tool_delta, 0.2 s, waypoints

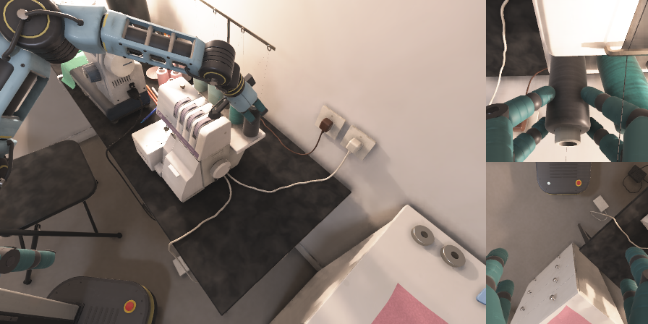R -192 247 -5, 0 100 0, 8 0 100, 112, tips 19 -66 131, 19 66 131, -19 66 131, -19 -66 131. L 57 490 519, 40 86 31, -61 0 79, 24, tips 19 21 130, 19 -19 130, -19 -23 131, -19 24 131. Camera 734, 5 82 58, 100 -7 0

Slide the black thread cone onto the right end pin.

R500500500500500500500 L500501501500500500485t500498499i500503499m500504498r500494499
